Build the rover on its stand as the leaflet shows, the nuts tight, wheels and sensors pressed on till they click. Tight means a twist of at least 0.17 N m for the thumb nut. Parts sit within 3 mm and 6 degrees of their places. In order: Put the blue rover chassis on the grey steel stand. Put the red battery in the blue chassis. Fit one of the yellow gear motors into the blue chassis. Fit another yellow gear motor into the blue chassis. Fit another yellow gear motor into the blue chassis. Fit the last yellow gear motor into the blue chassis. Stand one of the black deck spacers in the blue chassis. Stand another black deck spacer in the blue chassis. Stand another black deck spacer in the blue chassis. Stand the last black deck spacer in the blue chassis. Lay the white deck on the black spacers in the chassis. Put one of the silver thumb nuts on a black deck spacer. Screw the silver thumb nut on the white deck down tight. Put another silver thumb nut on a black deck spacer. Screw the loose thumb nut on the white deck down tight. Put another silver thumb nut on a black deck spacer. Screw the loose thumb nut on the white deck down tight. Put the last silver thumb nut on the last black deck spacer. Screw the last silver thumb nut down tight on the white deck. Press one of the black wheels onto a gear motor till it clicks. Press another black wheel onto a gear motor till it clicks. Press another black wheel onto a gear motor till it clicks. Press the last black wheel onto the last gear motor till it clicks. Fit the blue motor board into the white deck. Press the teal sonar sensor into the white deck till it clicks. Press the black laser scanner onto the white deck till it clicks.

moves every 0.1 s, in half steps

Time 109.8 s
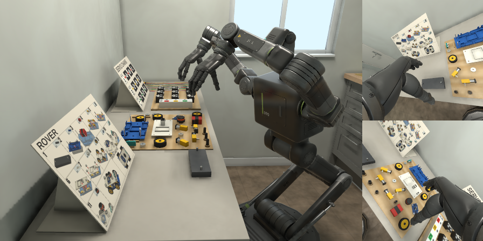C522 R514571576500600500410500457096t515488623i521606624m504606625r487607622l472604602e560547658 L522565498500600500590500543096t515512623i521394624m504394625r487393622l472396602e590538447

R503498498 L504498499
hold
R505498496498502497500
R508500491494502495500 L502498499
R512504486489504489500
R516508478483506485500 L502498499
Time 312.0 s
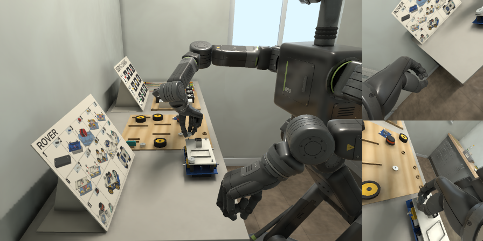C522 R507609495501600500567500574016t514529624i524559626m506561625r490543556l478541551e520538541 L530596364500600500597500477005t515463624i524444625m506443625r490460566l478461560e630540342

R501508504
R501512504
R501514504
R501514502
R501512502
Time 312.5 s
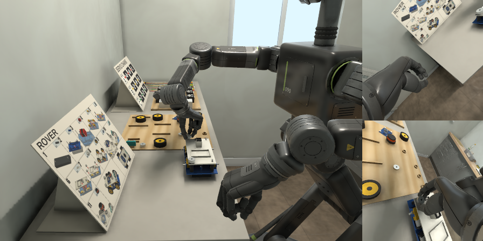C522 R507611495500600500567500574016t514529624i523559626m506562625r490543556l478541551e520540541 L530596364500600500597500477005t515463624i524444625m506443625r490460566l478461560e630540342

hold
hold
hold
R503498500500522500500t503514497i498490497m500496499
R502494499500550500500t503514496i498490496
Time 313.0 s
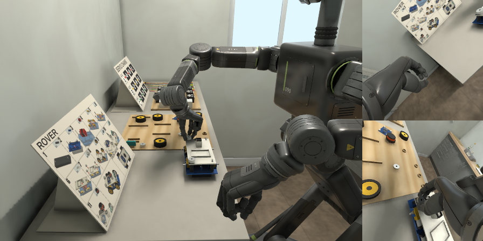C522 R507613495499600500570500572016t514529624i523559626m506562625r490543556l478541551e520541541 L530596364500600500597500477005t515463624i524444625m506443625r490460566l478461560e630540342

R500494500500582500500e502510526
R500496500498604501500t502514496
R501496502498616501500e511508567
R501496502497618500500
R502496503497618500500e525500592
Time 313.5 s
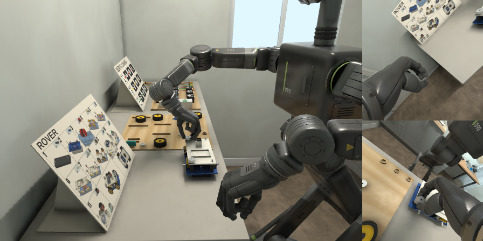C522 R507612495499600501600501494016t514530624i523560625m506562625r490543556l478541551e522544553 L530596364500600500597500477005t515463624i524444625m506443625r490460566l478461560e630540342

R502496503497618500500
R501496504498618501500e539492596
R501498504500620500500
R501496504498618501500e551480592
R501498504498614501500 Le500504500
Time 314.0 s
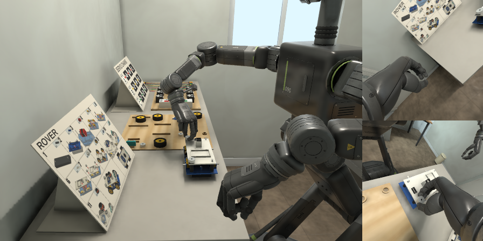C522 R507612495500600501546501411016t513530624i523560625m506562626r490543556l478541551e532542576 L531596364500600500597500477005t515463624i524444625m506443625r490460566l478461560e630540342

R501496504498598501500
R501496504498578501500e525454529 Le500494500
R501500504500564503500t504513496m500494497
R500498503501558502500e507444500
R501496504501554502500e502434486
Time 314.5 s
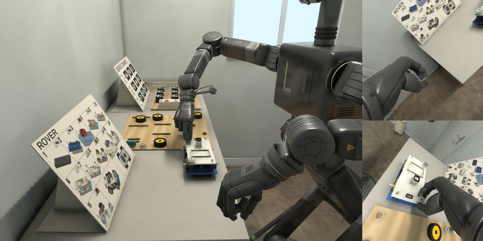C522 R507612495500600500479500402016t514530624i523560625m506562625r490543556l478541551e538531583 L531596364500600500597500477005t515463624i524444625m506443625r490460566l478461560e630540342

R502496503500548500500
R504498505500546500500
R502498503500546500500
R501498504501550502500
R501498504503566500500
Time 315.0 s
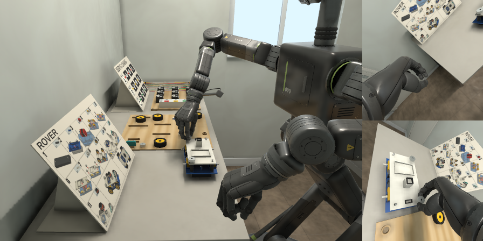C522 R507612495500600499442500418016t514530624i523560625m506562625r490543556l478541551e538529584 L530596364500600500597500477005t515463624i524444625m506443625r490460566l478461560e630540342

R501498504503584500500e483540488
R501498504500600500500
R501498502500610503500e453522435
R501498502501618502500
R501498502503620500500
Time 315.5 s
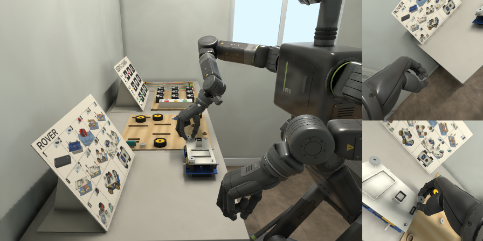C522 R507612495500600499401500489016t514530624i523560625m506562625r490543556l478541551e530537573 L531596364500600500597500477005t515463624i524444625m506443625r490460566l478461560e630540342

R502498503502620499500e453526393
R502498503502620499500
R504498502503608500500e472516411
R504498502503586498500e481496426
R504496502502556499500e488480446
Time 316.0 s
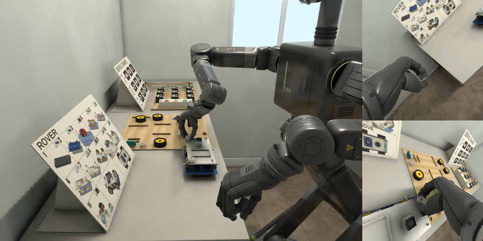C522 R507612495499600499432500573016t514530624i523560625m506562625r490543556l478541551e522541552 L530596364500600500597500477005t515463624i524444625m506443625r490460566l478461560e630540342

R504496502502528499500
hold
hold
R504498502
Rt502509498i499491498m500496499
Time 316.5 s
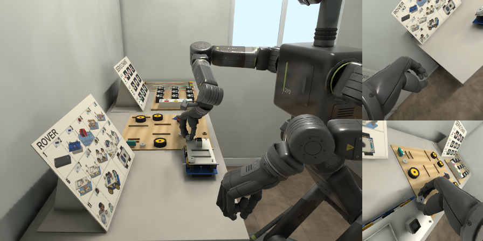C522 R507612495499600500441500581016t514530624i523560625m506562625r490543556l478541551e521540548 L530596364500600500597500477005t515463624i524444625m506443625r490460566l478461560e630540342

Rt501503499i500497499m500499499
R504496502t500499500i500501500m500501500
Rt500499500m500501500
R504496502500496500500t500498500i499501500m500502500
R504494502500476500500t500497500i499501500m500502500
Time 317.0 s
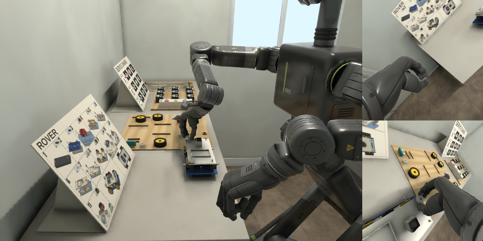C522 R507612495500600500439500580021t514528624i524564626m506565625r490543556l478541551e521540548 L530596364500600500597500477005t515463624i524444625m506443625r490460566l478461560e630540342

R502492503500448500500t500494500i499506499m500505499r500499501l500499501
R501490504500414500500t501496500i499507499m500505500r500498504l501498503e516468553
R502492506500386500500i500506499m500503500r500499503l501498505e525460582
R502494506500374500500i501502500r500499506e540466608
R504496505500372500500r500499505
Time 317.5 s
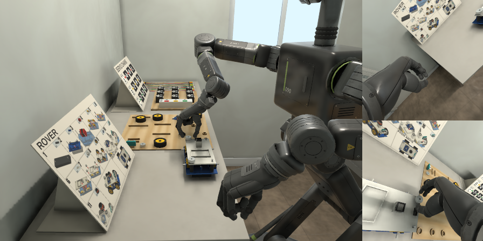C522 R507611495500600500400500507031t515524624i524571625m506569625r490541562l479539556e526533564 L531596364500600500597500477005t515463624i524444625m506443625r490460566l478461560e630540342

R502498503500372500500i500499500r500499505l500500502e559484609
R500498503498376501500r500500502e558476589 Le500500500
R500498503497392500500r500500502l500500502
R500496503497412500500l500500502
R500500503499424498500e513452500
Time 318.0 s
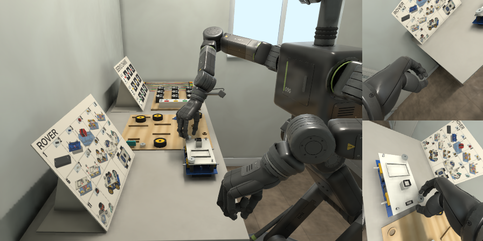C522 R508611495500600501434501425031t515523624i523570625m506569625r490540566l478539559e538527582 L531596364500600500597500477005t515463624i524444625m506443625r490460566l478461560e630540342

R498498501497434500500
R496496501498446501500
R494496502498460501500e493454465
R494498502500464503500
R498500501500464500500
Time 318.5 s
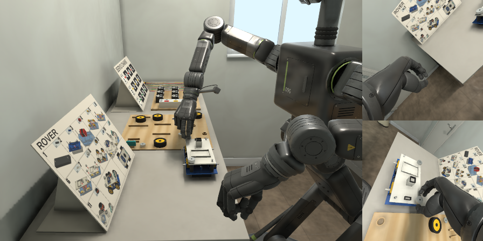C522 R507610495499600500470500405031t515523624i523570625m506569625r490540566l478539559e537516577 L531596364500600500597500477005t515463624i524444625m506443625r490460566l478461560e630540342

R502500503500464500500e503576540
R502498503499464498500
R501498504500458500500e499568518
R501498502500438500500e492582506 Le500502500
R501500502500418500500
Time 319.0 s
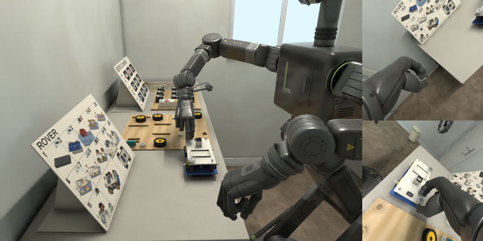C522 R507610495500600500511500401031t515523624i523570625m506569625r490540566l478539559e537534583 L531596364500600500597500477005t515463624i524444625m506443625r490460566l478461560e630540342

R498498501500400500500
R497500500500384500500
R499498498500376500500e447518405
R502500499500370500500
R500498500501368502500e455500389
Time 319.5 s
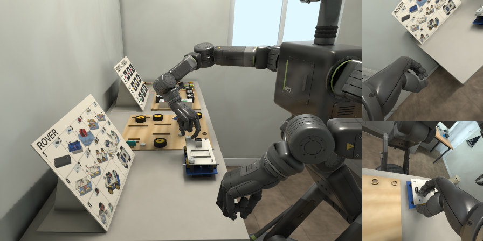C522 R507610495500600499590500457031t515523624i523570625m506569625r490540566l478539559e527542566 L530596364500600500597500477005t515463624i524444625m506443625r490460566l478461560e630539342

R501502502503368500500e463492390
R500500500503370500500e472482395
R500500500502370503500
R500504503502382503500t500504500i500496500m500495500e490482432
R501506504502404503500
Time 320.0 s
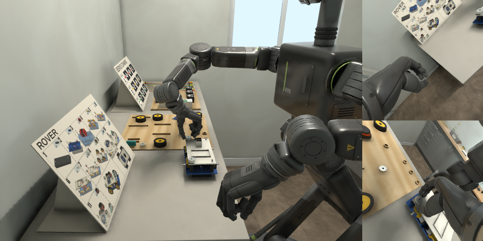C522 R507611495500600499581500558027t515525624i523568625m506567625r490540566l478539559e520541544 L530596364500600500597500477005t515463624i524444625m506443625r490460566l478461560e630540342

R498506504502434503500t500504500i500496500m500495500
R500504503501468502500t500504500i500496500m500495500
R500500503i500496500m500495500
Rt500504500i500496500m500495500
R501498502500512500500t500499500i500495500m500501500
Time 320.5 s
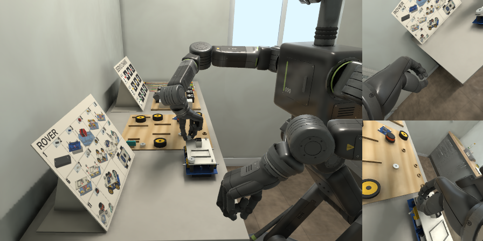C522 R507612495500600500568500574019t515528625i524563625m507562626r490540566l478539559e520539540 L530596364500600500597500477005t515463624i524444625m506443625r490460566l478461560e630539342

R501500502500534500500t500502499i500499500m500498499
R500500503500566500500t501508498i499498499m500495498r500500498l501500499e503510523
R501500504500598500500t501511497i499497498r500500497l501500497
R501498504500620500500t502511497i499496498m499495498e511510567
R501500504500628500500t502511497i499495498m499494497r500500497l501500497
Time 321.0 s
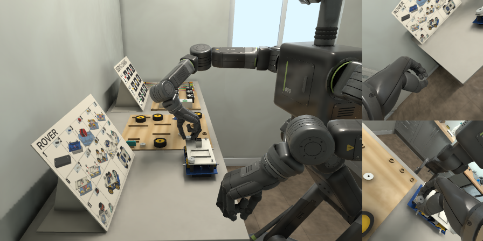C522 R507612495500600500600500510016t514530624i523562625m506561625r490540563l479539556e521542548 L530596364500600500597500477005t515463624i524444625m506443625r490460566l478461560e630539342

R502498506498630501500t502513497i499495499m499493497r500500497e524502597
R502498506498630501500i499494499r500500497l500500498
R502498506497630500500t503513497r500500497l500500498e544490610
R504498505497630500500l500500498
R504498505497624500500r500501497l500501498e553478595
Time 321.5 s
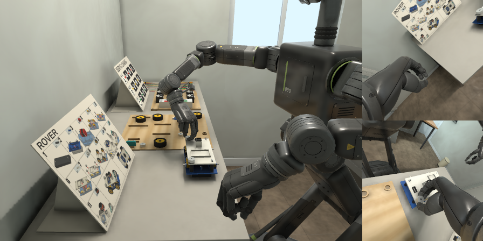C522 R507612495500600501553501415016t514530624i523562625m506561625r491540559l479539553e530541572 L530596364500600500597500477005t515463624i524444625m506443625r490460566l478461560e630539342

R504498505497608500500 Le500500500
R505498504498592501500
R505498504500580500500r499501499l500501499
R505500504498568501500
R505500504498558501500
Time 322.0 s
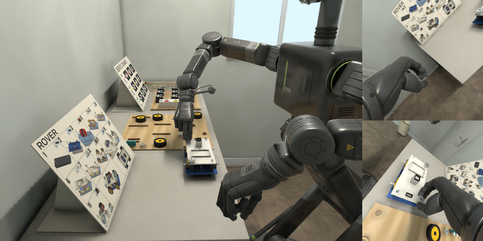C522 R507612495500600500484500401016t514531624i523562626m506561625r490541557l478541551e538532583 L530596364500600500597500477005t515463624i524444625m506443625r490460566l478461560e630539342

R507500502500554500500i499493497r500501499l500501499e507470502
R507500502500552500500e507504510
R507500502500556500500e511540521 Le499500498
R507500502500566500500
R507500502500576500500
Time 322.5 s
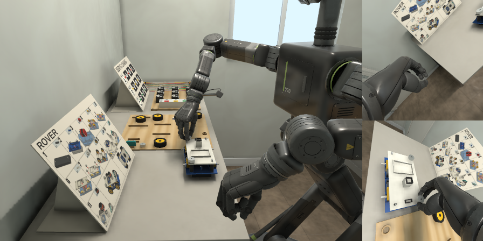C522 R507613495500600500438501422016t514531624i523563625m506562625r490542556l478542551e539534586 L530596364500600500597500477005t515463624i524444625m506443625r490460566l478461560e630539342

R506498501498584501500
R506498501500596503500
R504500499501608502500e452530434
R504500499500620500500
R504498499500628500500e439526388
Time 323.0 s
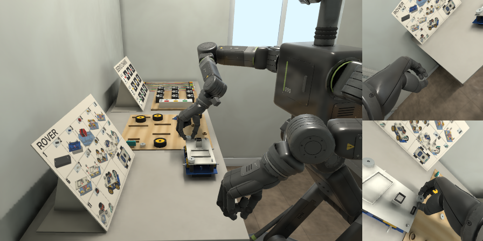C522 R507613495500600500401500489016t515532624i524563625m506562625r490542556l478542551e531543575 L531596364500600500597500477005t515463624i524444625m506443625r490460566l478461560e630539342

R504498499501632502500
R503498498503628500500e454512379
R503498498503608500500e467482402
R503498500503582500500e479460423
R503498500501546502500e489466453
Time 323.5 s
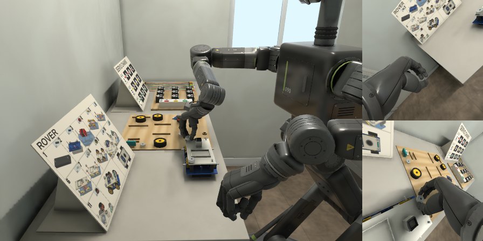C522 R507613495500600500438500578016t515531624i524563625m506561625r490542556l478542551e522543551 L530596364500600500597500477005t515463624i524444625m506443625r490460566l478461560e630539342

R502498503500520500500
Rt501507498i499494499m500494498r500501499
Rt501508498
R501498502t500507498
Rt500504499i499497499m500497499
R503496500t500501500i500500499m500499500e499488496
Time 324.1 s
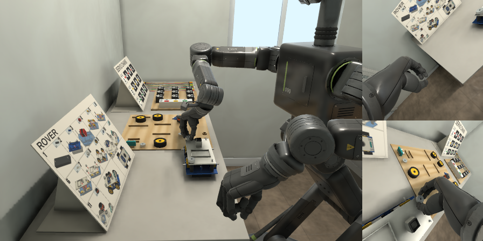C522 R507613495500600500441500581017t515530624i523563625m506561626r490543555l478542550e521541549 L530596364500600500597500477005t515463624i524444625m506443625r490460566l478461560e630540342

Rt500499500i500501500m500501500e499482496
Rt500499500i500502500m500502500
R501496502500488500500t500498500i500502500m500502499e501480502
R501494502500466500500t500497500i500502500m500502500
R501490504500434500500t500495500i500505500m500507500r500498504l500500502
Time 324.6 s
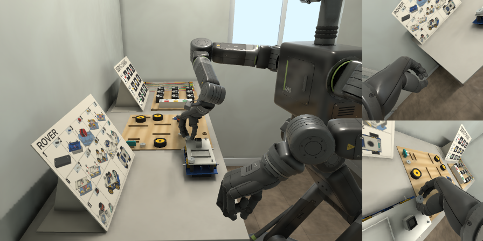C522 R507612495500600500434500575022t515528624i524566625m506565625r490543555l478542550e521536549 L530596364500600500597500477005t515463624i524444625m506443625r490460566l478461560e630539342

R502492506500402500500i500503500m500506500r500499503l500499503
R501492504500382500500r500498507l501498506
R502494503500372500500r500499504l500499503
R502496503498372501500l501498504e555480614
R501498504498374501500m501499500r500500502l501498503
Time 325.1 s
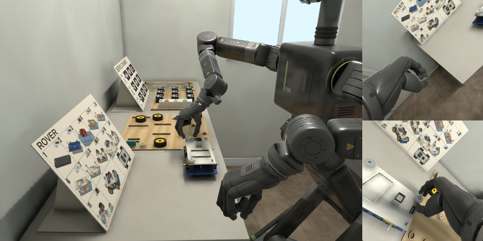C522 R508611495500600501403500477031t515524624i524570625m506570626r490540562l479539557e530531571 L531596364500600500597500477005t515463624i524444625m506443625r490460566l478461560e629539342

R500498503498382501500l501499503e554476580
R500496503498398501500r500500502
R500496503497416500500r500500502
R501500502499426498500r500500502l500500501e507436487
R497498500499438498500
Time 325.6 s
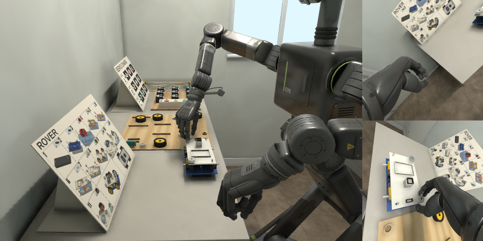C522 R508611495500600501448501414030t515524624i524570625m507570625r490540566l479539559e538522581 L531596364500600500597500477005t515463624i524444625m506443625r490460566l478461560e630539342

R496496501500454500500e494438459
R494496502498464501500e497484487
R498498501498466501500
R500500503498466501500
R501500504500466500500e504572538
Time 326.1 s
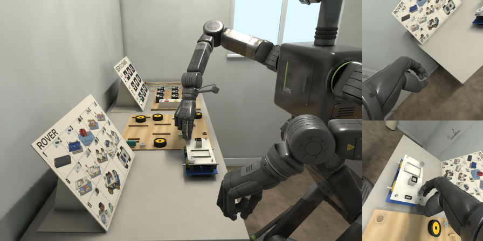C522 R507611495499600500477500403030t515524624i524570625m507569625r490540566l479539560e537520579 L531596364500600500597500477005t515463624i524444625m506443625r490460566l478461560e630539342

R501498504500466500500
R501498502500458500500
R500498500500440500500
R500500500500422500500
R500500500500406500500e466540456
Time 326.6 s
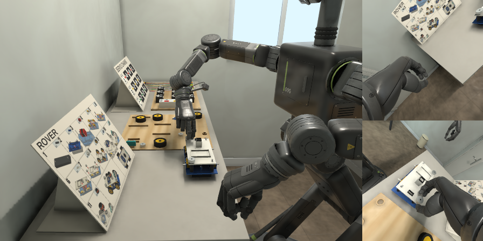C522 R507611496499600500526500404030t515524624i524570625m507569625r490540566l479539560e536535581 L531596364500600500597500477005t515463624i524444625m506443625r490460566l478461560e630539342

R500500500500390500500 Le500500500
R500498500500376500500e449524411
R500500500502372499500e448516393
R499496498500370500500
R500498500501370502500e464500391
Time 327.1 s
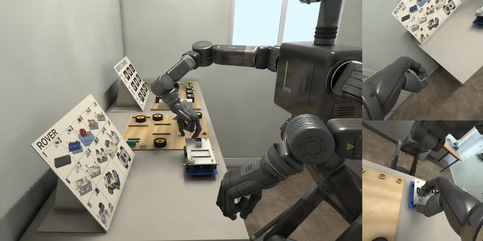C522 R507610495500600498597499476030t515524624i524570625m507569625r490540566l479539560e524540560 L530596364500600500597500477005t515463624i524444625m506443625r490460566l478461560e630539342

R501502502503370500500
R500502503504368502500e482488408
R500506503502380503500t500504500i500496500m500495500
R501506504502402503500t500505500i500495500e495484451
R501506504501432502500i500495500m500494500
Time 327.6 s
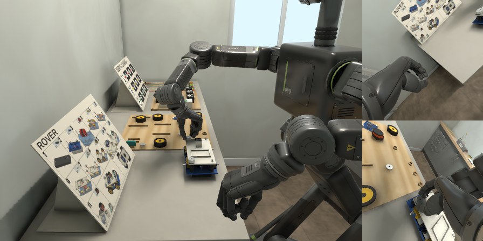C522 R507612495500600499574500567023t515527624i524566625m507565626r490540566l479539560e520539541 L530596364500600500597500477005t515463624i524444625m506443625r490460566l478461560e630540342

R500502503501466502500t500504500i500495500m500494500
Rt499499500i500495500m500494500
R500500503501498502500i500495500m500497500
R500500503501510502500t500505499i500498499m499498499
R501500502500532500500t501512497i499498499m499497498r500500498l500501498
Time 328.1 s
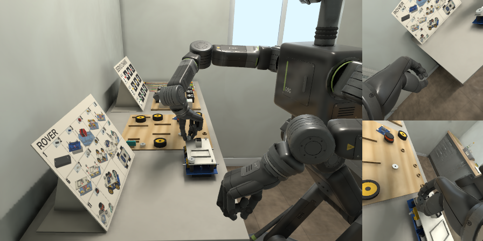C522 R507612495500600500571500571018t515528624i524562625m506560626r490540566l479539560e520538539 L531596364500600500597500477005t515463624i524444625m506443625r490460566l478461560e629539342

R500500503498562501500t502517496i499495498m499494497r500500497l501500497e500510520
R501500504498594501500l501500497
R501500504498618501500t503513497i499494498r500500497l501500497e509512564
R502500506499630498500t503514496i499493498m500493497r500500497
R502498506499630498500l500500498e524504597
